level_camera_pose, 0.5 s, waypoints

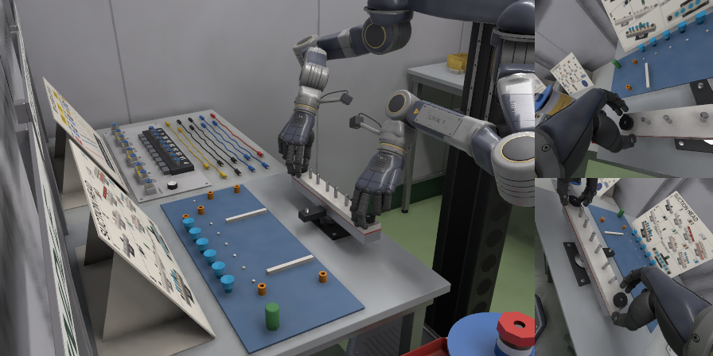R 69 538 1140, 0 100 0, -46 0 -89, 47, tips 15 17 124, 23 80 125, 7 77 125, -10 40 66, -21 39 60. L 196 537 884, 0 100 -1, 62 1 78, 46, tips 15 -16 125, 23 -77 126, 6 -77 125, -10 -40 66, -21 -39 59. Base. Camera 625, -2 45 90, 100 3 0
R517634535500600500454500411047t500500500i500500500m500500500r500500500l500500500 L549634471500600499562501578046t500500500i500500500m500500500r500500500l500500500 B500500500

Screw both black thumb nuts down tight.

R518634535500600500454500411035t500507500i501500500m500490500l501500500 L549634471500600499562501578026t500490500i500512500m500510500r500501499l500500499
